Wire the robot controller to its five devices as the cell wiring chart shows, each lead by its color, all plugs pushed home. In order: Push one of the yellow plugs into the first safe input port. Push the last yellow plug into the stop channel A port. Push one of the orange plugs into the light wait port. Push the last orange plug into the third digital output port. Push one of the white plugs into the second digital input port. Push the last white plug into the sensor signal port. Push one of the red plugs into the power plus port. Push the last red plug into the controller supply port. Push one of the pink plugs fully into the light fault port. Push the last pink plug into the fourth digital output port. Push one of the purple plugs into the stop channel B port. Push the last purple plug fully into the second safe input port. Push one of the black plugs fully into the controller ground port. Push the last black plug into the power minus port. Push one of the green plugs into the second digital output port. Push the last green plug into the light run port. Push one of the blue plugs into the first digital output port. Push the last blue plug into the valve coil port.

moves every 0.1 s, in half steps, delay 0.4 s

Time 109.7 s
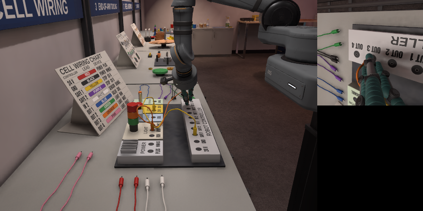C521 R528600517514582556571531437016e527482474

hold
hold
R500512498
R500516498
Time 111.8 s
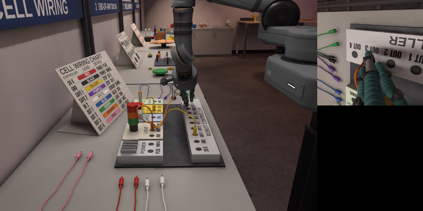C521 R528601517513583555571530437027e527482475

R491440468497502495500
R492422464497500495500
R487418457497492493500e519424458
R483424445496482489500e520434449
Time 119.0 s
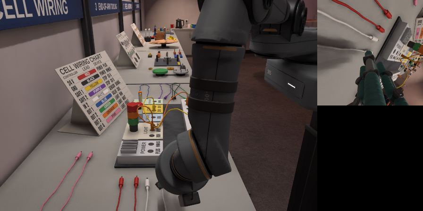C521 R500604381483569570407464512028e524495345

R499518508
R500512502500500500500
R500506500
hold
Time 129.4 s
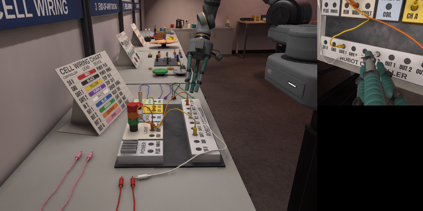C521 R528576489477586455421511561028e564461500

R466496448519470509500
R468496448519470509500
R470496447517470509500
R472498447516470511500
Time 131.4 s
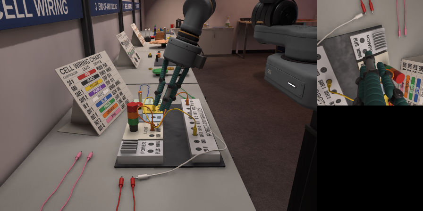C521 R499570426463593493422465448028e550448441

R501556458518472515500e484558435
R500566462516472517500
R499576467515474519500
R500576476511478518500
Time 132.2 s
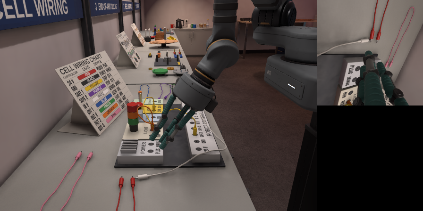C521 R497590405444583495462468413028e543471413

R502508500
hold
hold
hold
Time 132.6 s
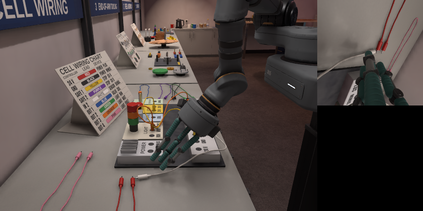C521 R497603401437577493471468410028e542487405

hold
R494504499500498502500
R488508498499496506500
R480514499498494510500e496532514
R472516498496492514500
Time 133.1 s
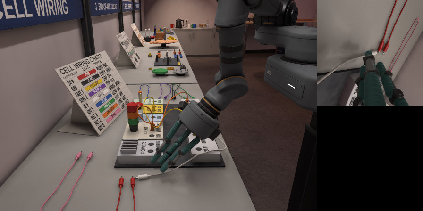C521 R497604402436577493471468410028e542489405

R468520499495490515500
R468520499497490516500
R472518498498492512500
R480514497498494510500
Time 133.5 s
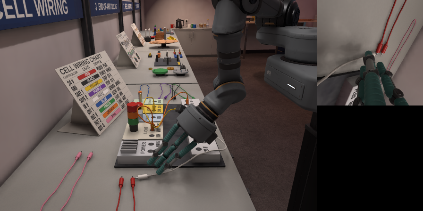C521 R493607401432573490477466409028e541493406

R490514500
R498514502
R500510500
hold
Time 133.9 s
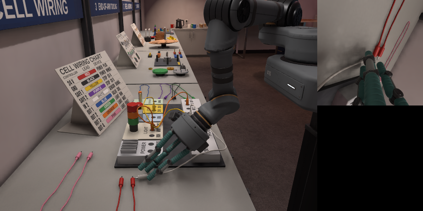C521 R487611401426565484486462409028e538503410

R500508500500498498490
R500508500500498498490
R500510500500500498490
R498506498500500498492
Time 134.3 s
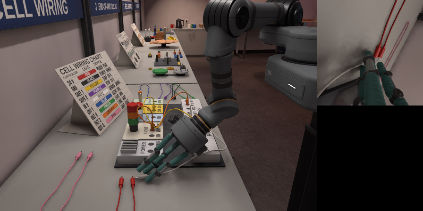C521 R486612401424563483488461409028e538507410

hold
hold
R498504500500500500492
R498504500500500500492
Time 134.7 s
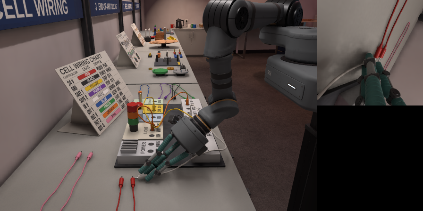C521 R486613401425564483488462408017e538507410

R498504500500500500492
hold
hold
hold
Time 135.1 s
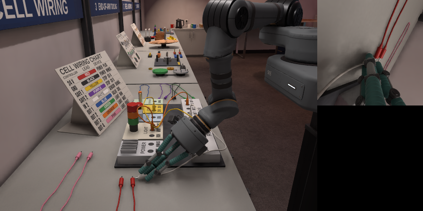C521 R486613401425564483488462408016e538507410

R496490501501500496500
R495474503501502494500
R497452508497508491500
R500436514494514489500
R499428520488520486500
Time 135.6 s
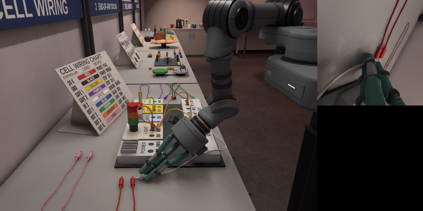C521 R486613401425564483488462408016e538507410

R498426526484526483500
R497432530482528485500e518412541
R499438530482528487500
R499444532482530489500
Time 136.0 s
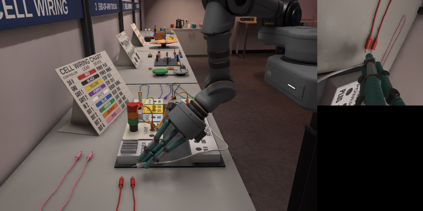C521 R486601403429569486478460411016e537494412

R496450536482530489500
R494454539482530489500
R495458544482530489500
R497464546481530491500
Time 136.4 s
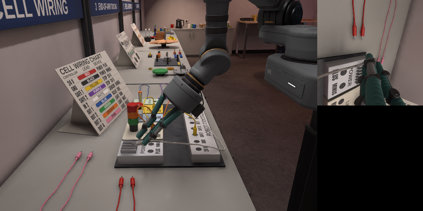C521 R486586409435575491456452424016e540474421

R497470546481530491500
R498474548481532491500
R498480550483532491500
R502486553484530489500
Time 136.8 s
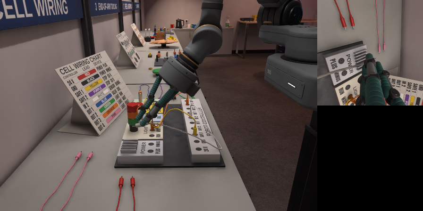C521 R485576418439579494436447444016e544462430

R503490555484530489500
R503492555484530489500e516494539
R506496554484532489500
R510498552484530489500
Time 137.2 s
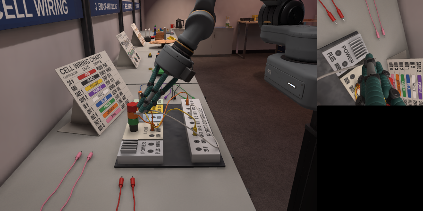C521 R484571429444583496422446469016e547456439

R507500554484530489500
R506502554484530489500
R507502554484530489500
R507502554483532491500
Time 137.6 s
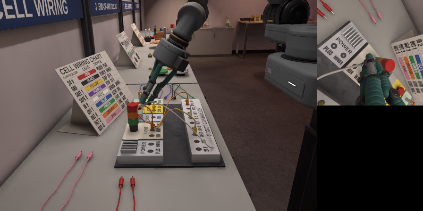C521 R486570441451587498413451496016e550454448

R507502554483532493500
R506500554481530493500
R506500552481530493500
R506500554481530495500e502506539
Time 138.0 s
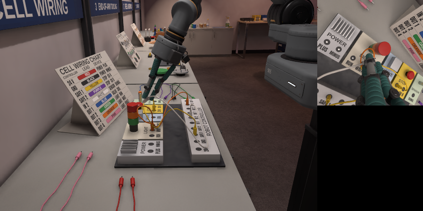C521 R487570453458591497411459522016e552455456

R504502553481530495500
R504502553481530495500
R507502556481530495500
R507502556480530497500
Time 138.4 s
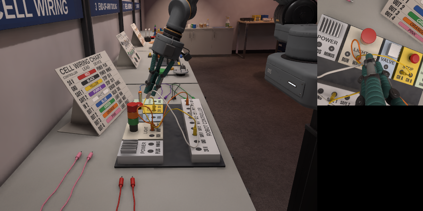C521 R488570465462592493418469548016e554457464

R505502556480530499500
R505502556478530498500
R505502558478530498500
R505502559478530500500
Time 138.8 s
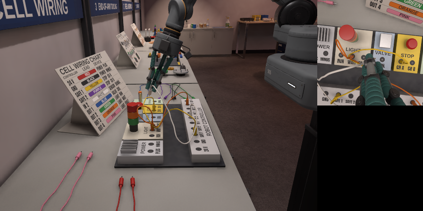C521 R490571477463592488431482570016e555459473

R504502561479530503500
R506502562477528502500
R506502564477528502500
R503506567477528504500
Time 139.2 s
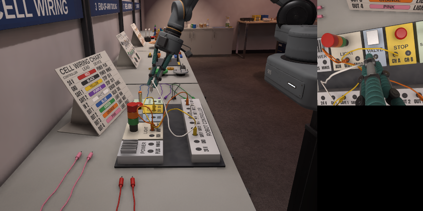C521 R490571490461590481449496586016e556462483

R505510570477528504500
R506518578477528504500
R507526584479528507500
R506542586485524508500
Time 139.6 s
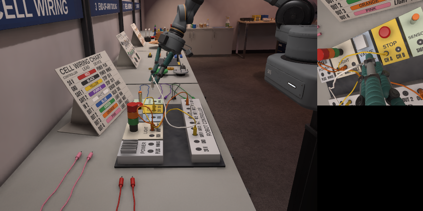C521 R492571504455585475468511594016e559467494

R505554582489516506500
R501560567495508503500
R500560549
R499550528
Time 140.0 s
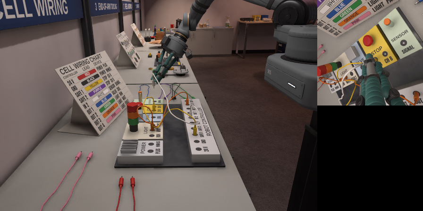C521 R493576521446579470487527595016e562478507

R499534516
R501516508
R499504504500500500500
hold
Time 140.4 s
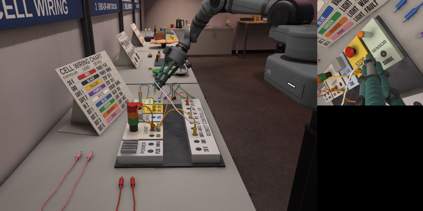C521 R494589534443576470491531595016e562495518

R500500500
hold
R500502500
R498514500496500499500
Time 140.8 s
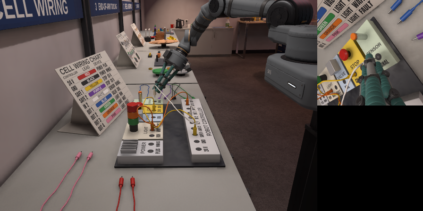C521 R493592536443577470491530595016e561500519

R494524499494500499500
R494522501
R498514500
R502510500
R502510500
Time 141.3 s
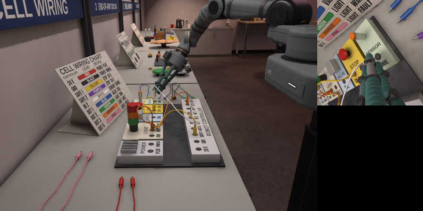C521 R493594536443576468491532594016e561502519

R500512502
R500516502
hold
hold
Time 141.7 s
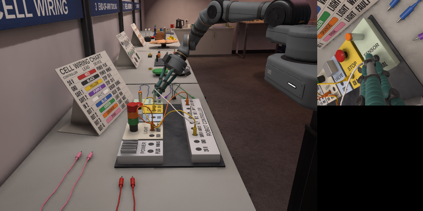C521 R493597536443576468491533594016e560506520

R500506500
R500496500
R500490500505500495500
R502490500507500495500
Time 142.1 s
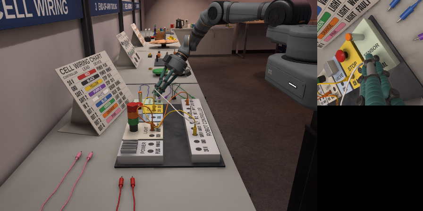C521 R493597536442575468491534594016e560507520

R502500498
R500508500500500498500
R498514502
R498512502
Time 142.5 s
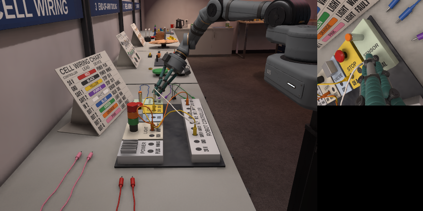C521 R493596536445578470492531595016e560504519

hold
hold
R502510502
R502514502
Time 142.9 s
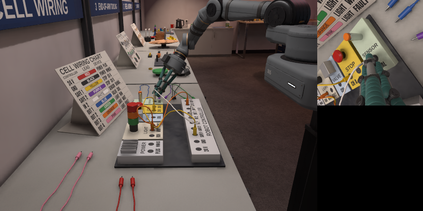C521 R493598536445578470492531595016e559504519

R502518502
R502516502
R502518502
R502520502
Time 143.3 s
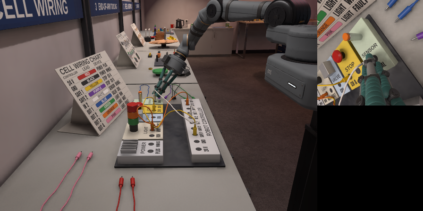C521 R493599536445578470492531595016e559505519

hold
R500518500
R500512500
hold
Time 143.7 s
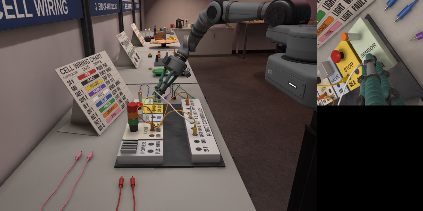C521 R493600536444577470492531595016e559506519

R500510500
R500504500
R500496500
hold
hold
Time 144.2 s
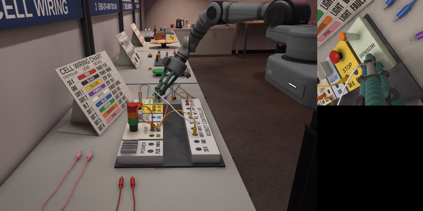C521 R493601536444578470492531595016e559507519

hold
R500496500500500502512
hold
hold
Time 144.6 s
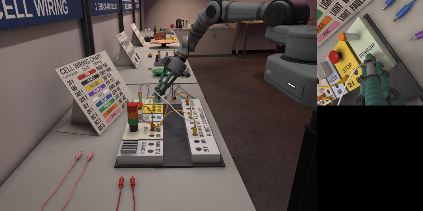C521 R493600536446579471492530595016e559506519

R502500500
R502498502
R509488506
R517476507
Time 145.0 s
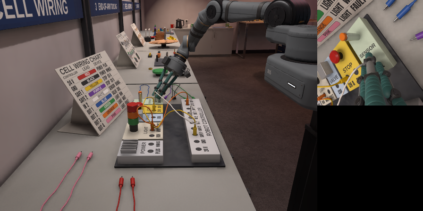C521 R493600536445578471492530595024e559505519

R523460508498500498500
R524444504
R520426491497496495500
R511414471495492493500
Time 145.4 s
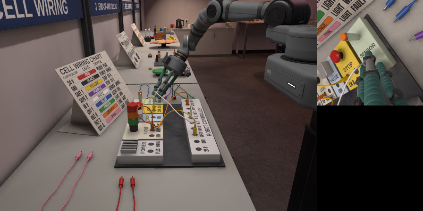C521 R494598537445578471492530595028e561503519

R497422441492484489500e486444473
R487442415491478482500e467458464
R481464404494474477500
R480478398496472475500
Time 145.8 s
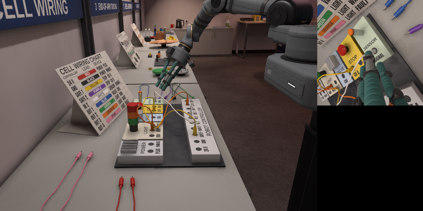C521 R499586537446579470492531595028e564494519

R480488398498472473500
R481492402501472472500
R483496404502472472500
R481498404506472473500
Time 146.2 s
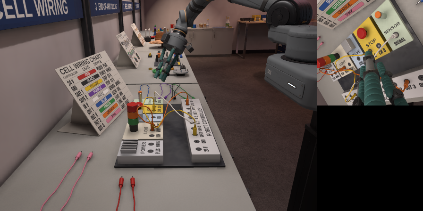C521 R497573521461583460483537591028e558482511

R481498404508472475500
R481498406510474475500
R483500406514474476500
R483498406516472478500
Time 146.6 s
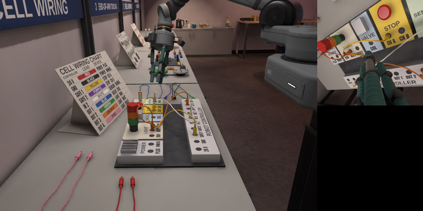C521 R494571500487588455473540587028e543478500

R483498406517474481500
R483498406519474483500e446504408
R485498406521474485500e453508405
R485498406524474488500
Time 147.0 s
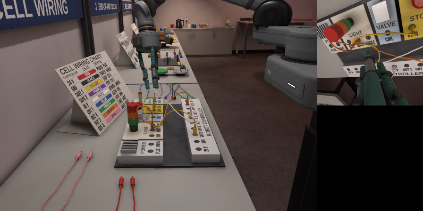C521 R490570479512592463463539584028e528476483

R485498404526474490500
R485498402526474492500
R485498402525474496500
R487498405526476500500
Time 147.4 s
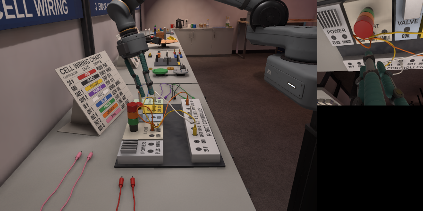C521 R486570458531593481451533581028e516476463

R487500403526476504500
R485504402525474506500
R487510403527474508500e502524387
R489518405527476510500
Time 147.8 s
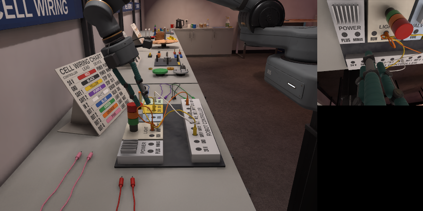C521 R483569434537592509435519574028e508476432

R492528410524474512500
R494538414522474514500
R493550420522474514500
R494562426520474515500
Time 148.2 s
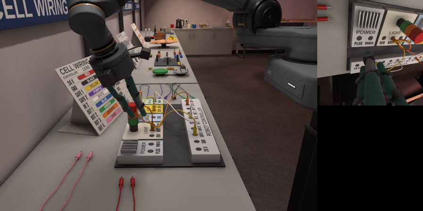C521 R480570415530590531423503564028e507479414

R494576434518476515500
R497584445516478515500
R497582459510484512500e517582448
R496570473505490509500
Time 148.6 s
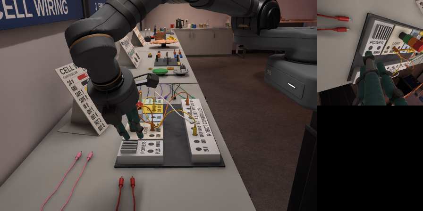C521 R479579396513584552413485547028e510488390

R496552487501496506500
R497536493
R499518496498500502500
hold
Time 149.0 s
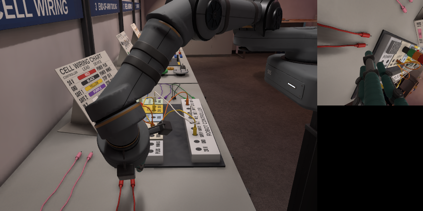C521 R478596383496577563409471530028e514506373

hold
hold
R499504506504500501500
R500508512508498501500
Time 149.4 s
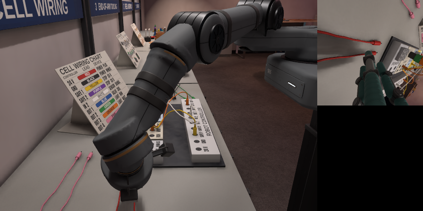C521 R478604381493576564410468528028e514513370

R501512518514498502500
R500516526520498503500
R499522530524498504500
R501522531524498504500
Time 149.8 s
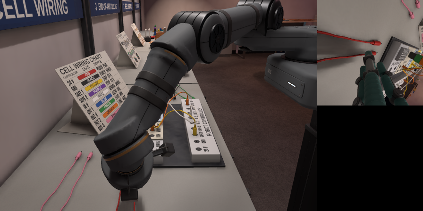C521 R478605382493576565410467528028e514514369

R500518526520496503500
R501514520514498502500
R500514510
R500514502502498500500
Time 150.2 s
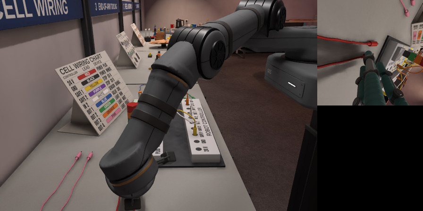C521 R478608387491566574410462522028e514521366

R500510500
R500508500500500500486
R498510500
hold
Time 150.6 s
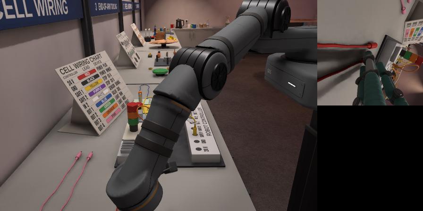C521 R478612392489558581410459517028e515529364

R496508499498498500500
hold
hold
R496504501498500502492
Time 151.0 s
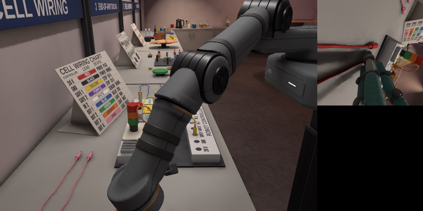C521 R478612392489557582410459516024e515530363

R496504501498500502492
R496504501500498500492
R496504501500498500500
hold
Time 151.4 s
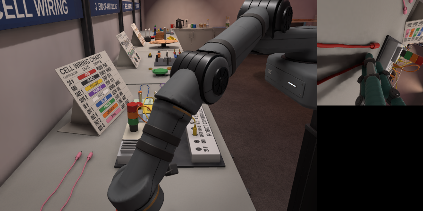C521 R478613392489557581410459516016e515530363

hold
R494496501496500499500
R492486501494500499500
R497468504489502494500
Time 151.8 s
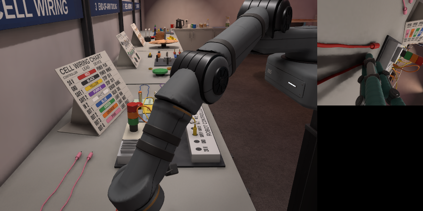C521 R478613392489557581410459516016e516530363

R499454504482506489500
R501448506476510486500
R501448508472512483500e478420561
R501450508470510485500
